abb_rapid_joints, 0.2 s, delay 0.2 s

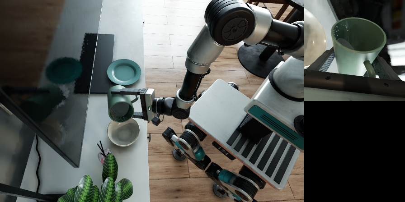R joints -43 71 9 108 19 -74 104, 493 437 150, 83 47 -31, 44 -20 88, 97. Torso joints 30. Camera 157 693 851, 29 -44 -85, -74 -67 10
MoveAbsJ [-42.6,70.9,9.2,108.3,18.7,-73.7,103.8], vmax, fine, tool0;
g_MoveTo 96.8;
Set_torso [29.8];

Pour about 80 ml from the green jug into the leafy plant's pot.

MoveAbsJ [-44.4,74.1,7.8,106.1,20.1,-76.4,101.9], vmax, fine, tool0;
g_MoveTo 86.8;
